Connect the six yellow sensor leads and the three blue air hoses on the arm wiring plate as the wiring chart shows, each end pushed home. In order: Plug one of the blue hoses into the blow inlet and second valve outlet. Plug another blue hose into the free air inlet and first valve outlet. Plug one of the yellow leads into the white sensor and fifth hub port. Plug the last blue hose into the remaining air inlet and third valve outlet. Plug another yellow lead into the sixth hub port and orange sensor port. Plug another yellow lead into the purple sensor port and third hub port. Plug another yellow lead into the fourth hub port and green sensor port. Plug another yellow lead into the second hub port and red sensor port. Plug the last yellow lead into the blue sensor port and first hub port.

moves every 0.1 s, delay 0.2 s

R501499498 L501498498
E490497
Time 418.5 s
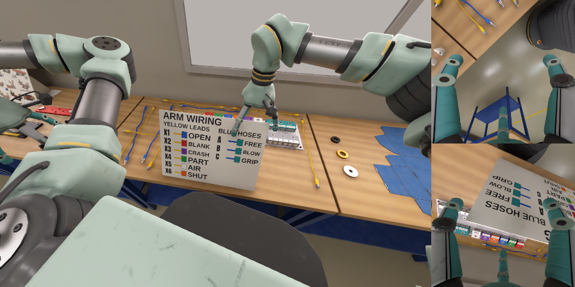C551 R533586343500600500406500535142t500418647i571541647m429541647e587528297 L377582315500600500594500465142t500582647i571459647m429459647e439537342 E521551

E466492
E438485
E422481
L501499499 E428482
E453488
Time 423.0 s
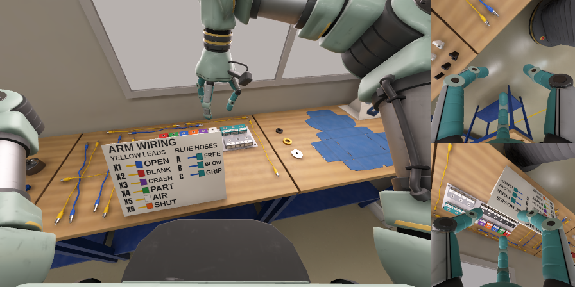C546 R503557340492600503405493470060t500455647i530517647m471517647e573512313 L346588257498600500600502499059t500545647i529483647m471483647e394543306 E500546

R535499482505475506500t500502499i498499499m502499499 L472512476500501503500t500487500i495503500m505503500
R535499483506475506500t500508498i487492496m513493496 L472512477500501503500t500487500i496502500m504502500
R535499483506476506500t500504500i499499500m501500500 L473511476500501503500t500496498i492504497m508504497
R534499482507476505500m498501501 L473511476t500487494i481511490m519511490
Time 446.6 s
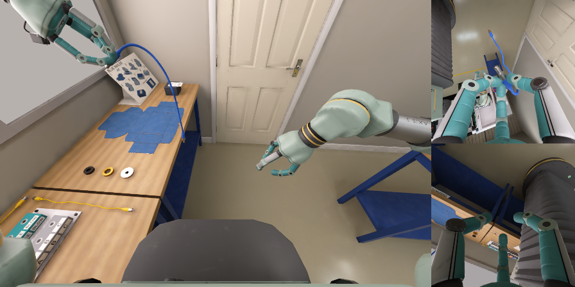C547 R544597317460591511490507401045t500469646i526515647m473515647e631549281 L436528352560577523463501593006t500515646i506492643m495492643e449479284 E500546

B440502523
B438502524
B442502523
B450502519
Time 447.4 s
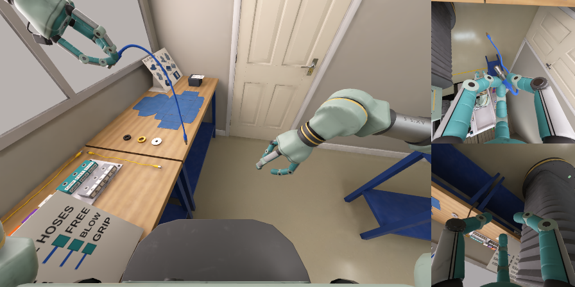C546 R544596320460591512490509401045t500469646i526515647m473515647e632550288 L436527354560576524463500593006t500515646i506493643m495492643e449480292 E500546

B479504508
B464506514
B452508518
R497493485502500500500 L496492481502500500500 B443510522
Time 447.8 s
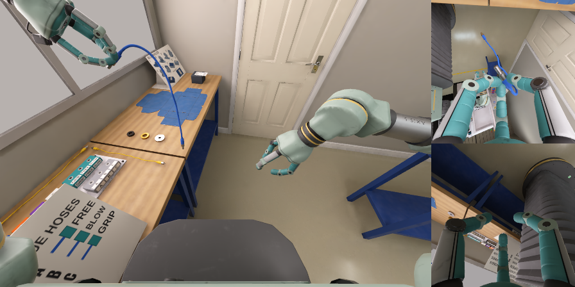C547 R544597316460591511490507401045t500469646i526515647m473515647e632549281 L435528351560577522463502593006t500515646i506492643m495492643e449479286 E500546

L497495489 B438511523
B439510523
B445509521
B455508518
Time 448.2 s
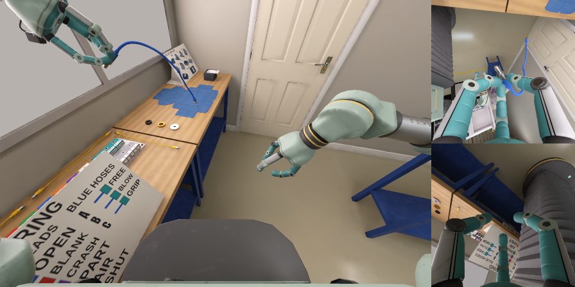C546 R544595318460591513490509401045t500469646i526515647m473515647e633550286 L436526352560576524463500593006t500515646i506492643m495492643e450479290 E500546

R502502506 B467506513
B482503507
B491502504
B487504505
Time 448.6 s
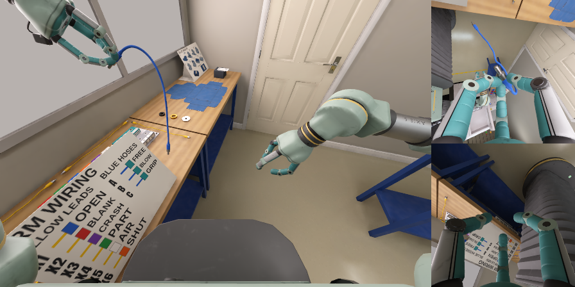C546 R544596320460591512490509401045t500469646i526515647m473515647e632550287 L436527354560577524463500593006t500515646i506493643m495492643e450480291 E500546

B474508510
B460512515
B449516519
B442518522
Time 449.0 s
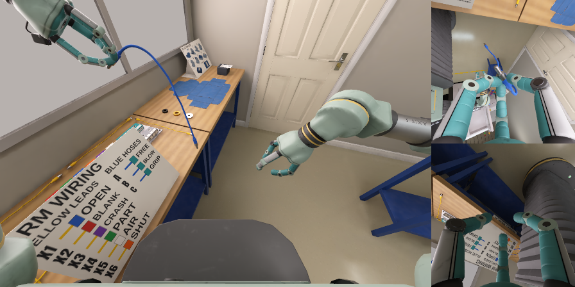C547 R543597316460591511490508401045t500469646i526515647m473515647e632550282 L435528351559577523463501593006t500515646i506492643m495492643e449479286 E500546

B440518523
B443517522
B450515519
B460512516
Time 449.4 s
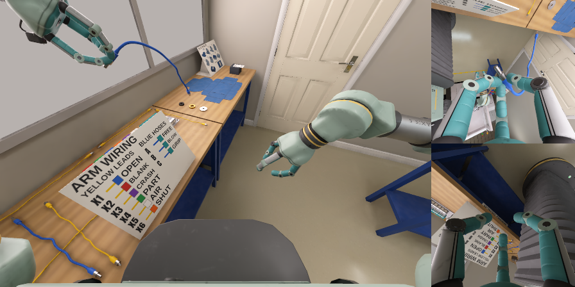C546 R544596319460591512490509401045t500469646i526515647m473515647e634550289 L436527353560576524463500593006t500515646i506492643m495492643e452479293 E500546

B473508511
B487504505
B491504503
B483508507
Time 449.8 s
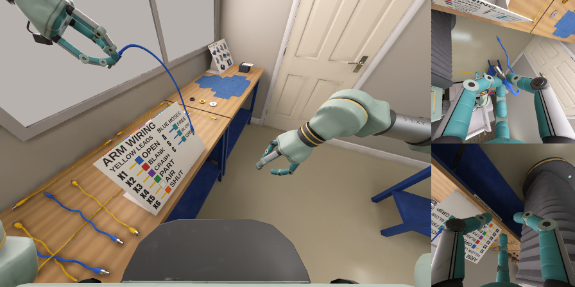C546 R544596320460591512490509401045t500469646i526515647m473515647e632550287 L436527354560577524463500593006t500515646i506492643m495492643e450480291 E500546

B470514513
B457520519
B448524522
B443525524
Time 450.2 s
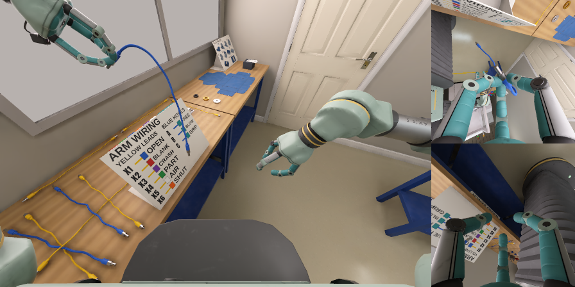C547 R543597316460591511490508401045t500469646i526515647m473515647e630549280 L435528351559577523463501593006t500515646i506492643m495492643e447478283 E500546

B444525524
B448523522
B457519518
B468514514
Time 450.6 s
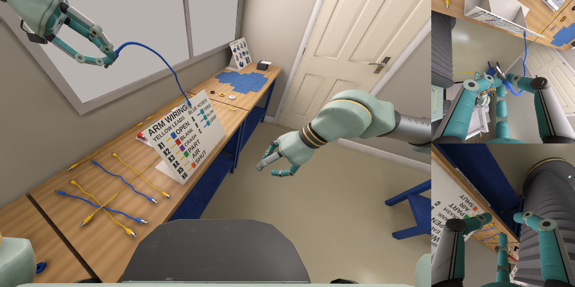C546 R544596319460591512490509401045t500469646i526515647m473515647e635550288 L436527354560576524463500593006t500515646i506492643m495492643e452479293 E500546

B482508508
B491505504
B489507505
B478514510
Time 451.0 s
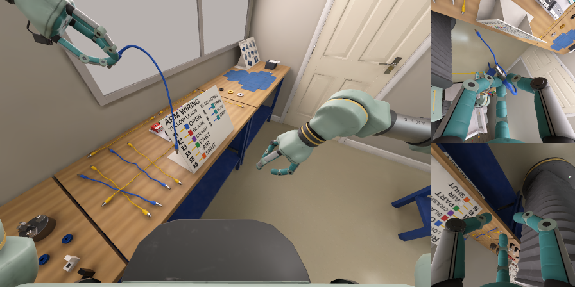C546 R544596320460591512490509401045t500469646i526515647m473515647e632550286 L436527354560577524463500593006t500515646i506492643m495492643e450480291 E500546

B465522516
B455528520
B449532523
B447533524
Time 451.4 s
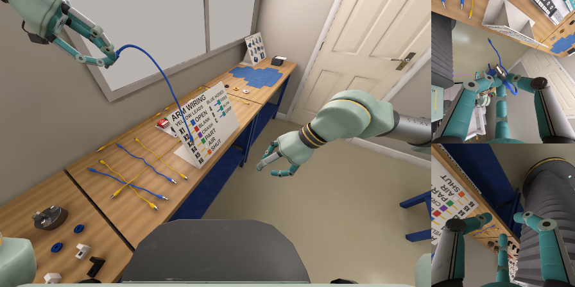C547 R543597316460591511490508401045t500469646i526515647m473515647e630549282 L435527351559577523463501593006t500515646i506492643m495492643e447478284 E500546

B450532523
B456527520
B466521516
B478514511
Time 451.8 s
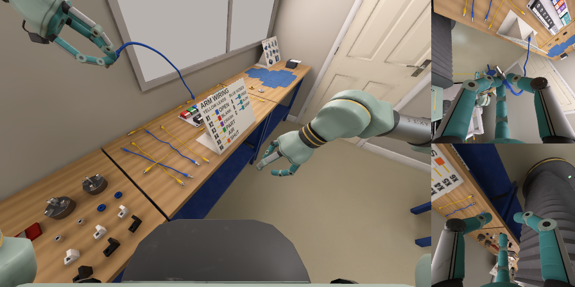C546 R545596319461591512490509401045t500469646i526515647m473515647e634550287 L436527353560576524463500593006t500515646i506492643m495492643e451480291 E500546

B490507505
hold
hold
hold
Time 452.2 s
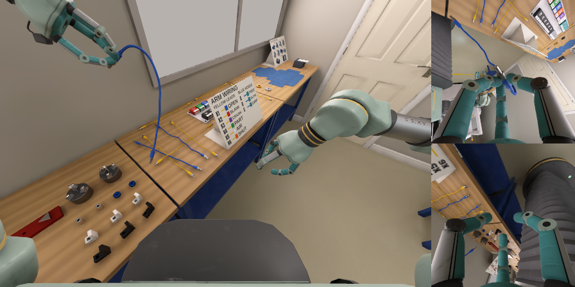C546 R544596320460591512490509401045t500469646i526515647m473515647e633550286 L436527354560577523463500593006t500515646i506492643m495492643e450480290 E500546

Lm517515485
hold
hold
hold
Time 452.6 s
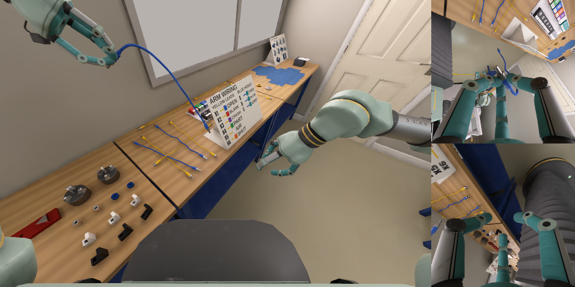C546 R544596318460591512490508401045t500469646i526515647m473515647e632550284 L436527353560577523463500593006t500515646i506492643m495492643e449479287 E500546

hold
hold
hold
R496500501 L499501497
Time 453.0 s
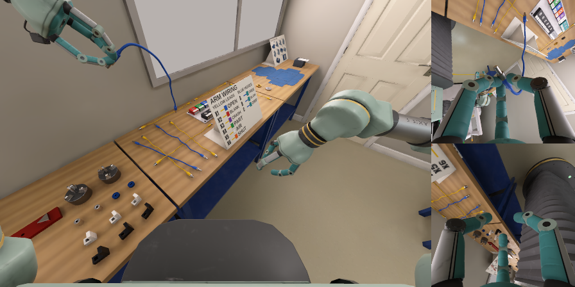C546 R544596319460591512490508401045t500469646i526515647m473515647e632550285 L436527353560577523463500593006t500515646i506492643m495492643e449479288 E500546

R492502503 L499504496
R484506509 L499510497
R478511516 L499517498
R470515523 L499524499
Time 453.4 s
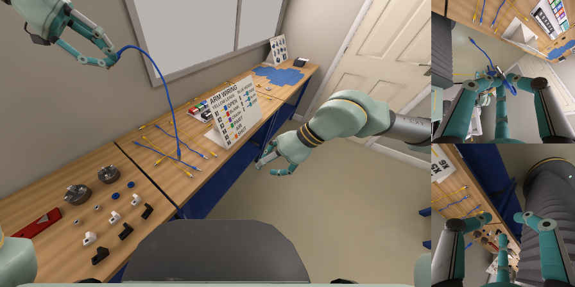C546 R542597320460591512490508401045t500469646i526515647m473515647e630550287 L436528353560577524463500593006t500515646i506492643m495492643e450480289 E500546

R465518527 L499529499
R462520529 L499531499
R460520529 L499532498
R460520529501501500500 L499532498
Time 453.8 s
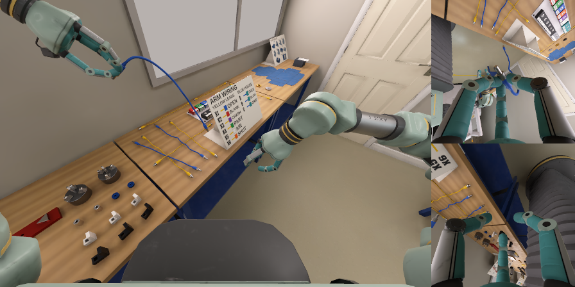C546 R533603327460591511490508401045t500469646i526515647m473515647e622553297 L436537353560577523463500593006t500515646i506492643m495492643e452482291 E500546

R460521529 L500531498
R460521529 L500532498
R460521530 L500532498
R461520530 L500532498
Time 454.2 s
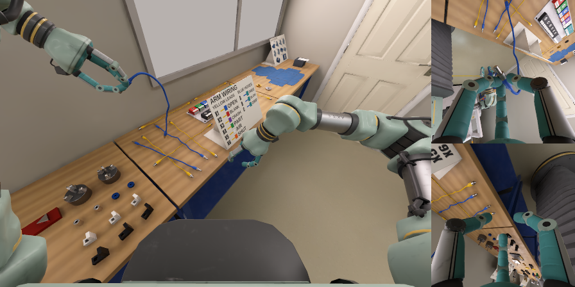C546 R521609337460591512490508401045t500469646i526515647m473515647e610558307 L436547352560577523463500593006t500515646i506492643m495492643e453485294 E500546

R461520530 L500532498
R461521530 L500532498
R460521530 L500532498
R460521530 L500532498
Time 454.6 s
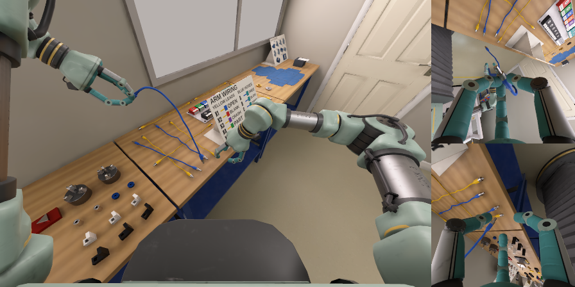C546 R508616347460591512489508401045t500469646i526515647m473515647e598562314 L436557352560577523463500593006t500515646i506492643m495492643e454489298 E500546

R461520529501501500500 L501531498
R464518527 L501529498
R469516524 L501525498
R476512518 L500520498
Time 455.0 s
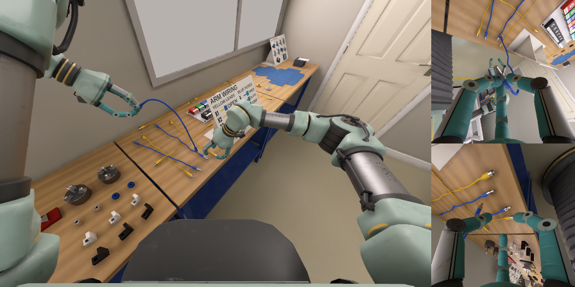C546 R496623356460591512489508401045t500469646i526515647m473515647e584566319 L436568352560577523463500593006t500515646i506492643m495492643e454493302 E500546

R483508513 L500514498
R490504507
hold
hold
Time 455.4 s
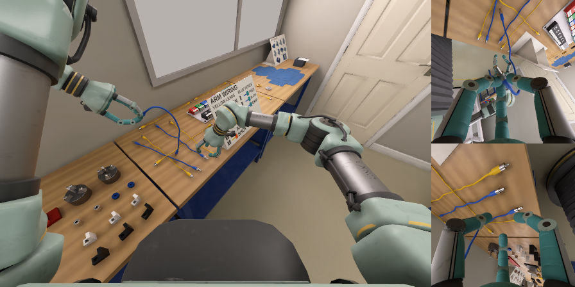C546 R490627362460591512489509401045t500469646i526515647m473515647e576568321 L436574352560577523463500593006t500515646i506492643m495492643e454496304 E500546

hold
hold
hold
hold
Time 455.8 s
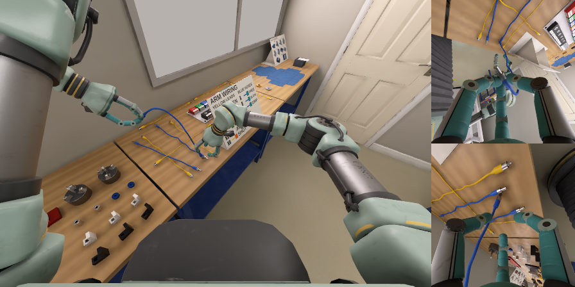C546 R489627362460591513489509401045t500469646i526515647m473515647e575568321 L436574352560577523463500593006t500515646i506492643m495492643e454496304 E500546

R499499498 L502498498
hold
hold
hold
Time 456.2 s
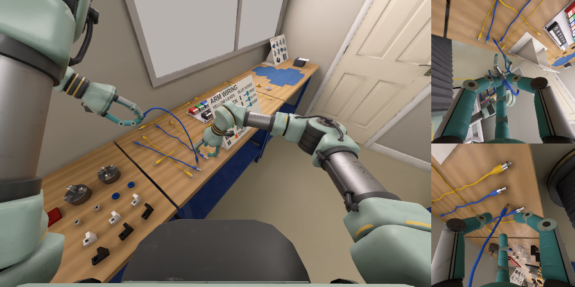C546 R489627362460591513489509401045t500469646i526515647m473515647e575569321 L436574352560577523463500593006t500515646i506492643m495492643e455496304 E500546

hold
hold
hold
R501498499
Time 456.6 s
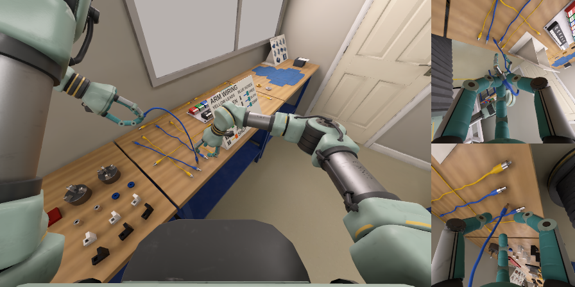C546 R489627362460591513489509401045t500469646i526515647m473515647e575569321 L436574352560577523463500593006t500515646i506492643m495492643e455496304 E500546

hold
hold
hold
R497504499499501499500
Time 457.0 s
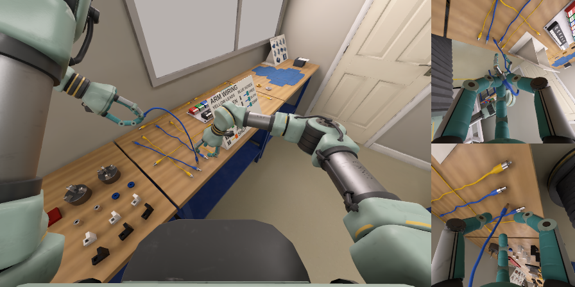C546 R489627362460591513489509401045t500469646i526515647m473515647e575569321 L436574352560577523463500593006t500515646i506492643m495492643e455496304 E500546

R493510499498501498500
R485521498497503496500
R480530498496504494500
R477535498496504494500
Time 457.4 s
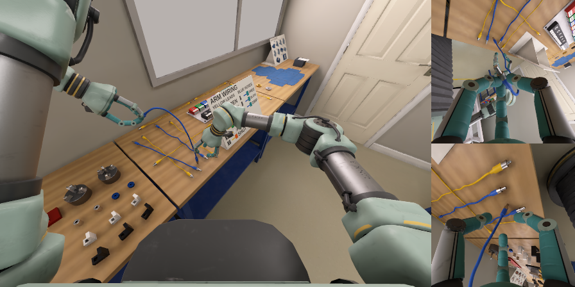C546 R487629362462592512488507401045t500469646i526515647m473515647e572570322 L436574352560577523463500593006t500515646i506492643m495492643e454496304 E500546

R478536500496503494500
R483532501
R488526501t500503500i496498500m504498500
R494517501500501499500t500511500i490494500m511494500
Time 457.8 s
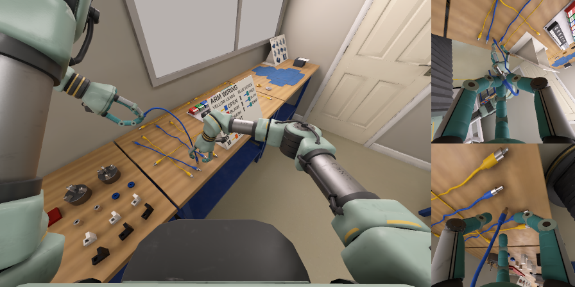C546 R481641362468594508485504401045t500469646i526515647m473515647e560574322 L436574352560577523463500593006t500515646i506492643m495492643e455496304 E500546

R498510500t500511500
Rt500503499i494497498m506497498
Rt500513494i482490490m518489490
Rt500503499i496498498m504497498
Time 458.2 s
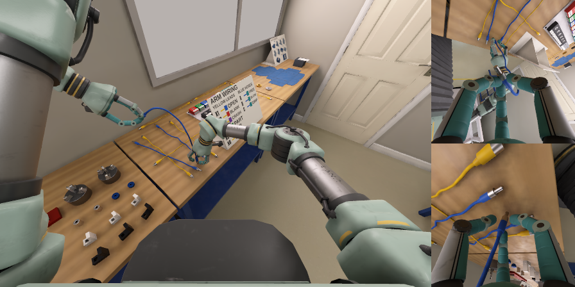C546 R479646363469595508484503401025t500479646i517510646m483510647e556577321 L436574352560577523463500593006t500515646i506492643m495492643e455496304 E500546

Rt500512496i486492493m514492493
Rt500519490i479488485m522487484
Rt500520488i478487483m523486482
Rt500516491i483489487m518489487
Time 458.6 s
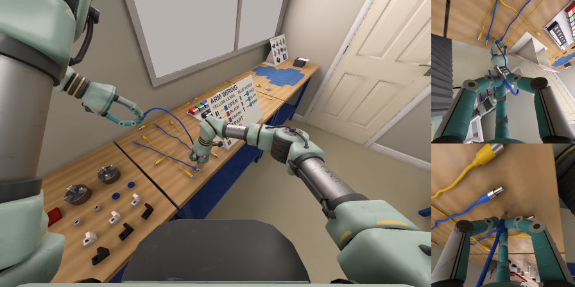C546 R479646363469595508484504401008t500485644i509506642m492506642e556577321 L436574352560577523463500593006t500515646i506492643m495492643e455496304 E500546

Rt500517490i481488486m518488486
Rt500521487i476485481m523485481
Rt500523486i475485479m524484479
hold
